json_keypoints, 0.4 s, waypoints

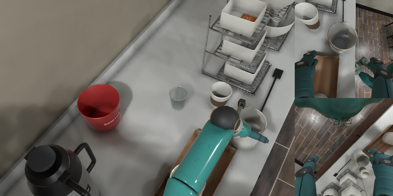R 304 13 371, 0 0 -100, 0 100 0, 126, tips 0 -75 146, 12 74 147, -12 74 147. L 422 221 178, 22 -46 -86, -69 -70 19, 126, tips 0 75 145, 12 -74 147, -12 -74 147. Camera 28 553 1016, 58 -6 -81, -19 -98 -7
{"right": {"points": [303.8, 12.7, 490.6, 303.8, -60.3, 370.6, 304.0, 85.8, 370.7], "thumb": [0.0, -74.9, 145.6], "index": [11.5, 73.6, 146.7], "middle": [-11.5, 73.6, 146.7]}, "left": {"points": [394.8, 276.1, 281.6, 371.5, 170.1, 192.4, 471.7, 272.6, 164.0], "thumb": [0.0, 75.1, 145.4], "index": [11.5, -74.1, 146.5], "middle": [-11.5, -74.1, 146.5]}}

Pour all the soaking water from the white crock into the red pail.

{"right": {"points": [303.6, 12.7, 490.6, 303.5, -60.3, 370.6, 303.9, 85.8, 370.6]}, "left": {"points": [386.3, 279.1, 252.0, 372.2, 163.6, 173.2, 485.4, 254.4, 155.6]}}
